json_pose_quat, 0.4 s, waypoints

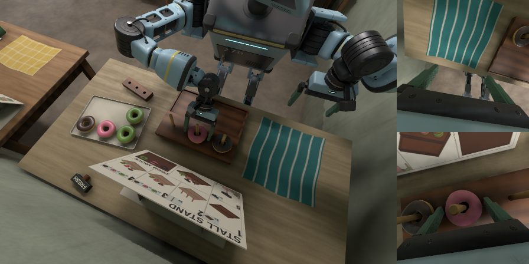R 534 -78 848, 50 -2 -87, -6 -100 -1, 94. L 402 261 1025, 0 0 -100, 0 -100 0, 110. Base. Camera 821 25 1509, -40 -14 -91, -34 94 0
{"right": {"position": [0.534, -0.078, 0.848], "rotation": [0.005, 0.965, -0.029, 0.259], "gripper": 0.094}, "left": {"position": [0.402, 0.261, 1.025], "rotation": [0.000, 1.000, 0.000, 0.001], "gripper": 0.110}, "base": [0.000, 0.000, 0.000]}

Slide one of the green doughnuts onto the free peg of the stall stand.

{"right": {"position": [0.527, -0.078, 0.869]}}
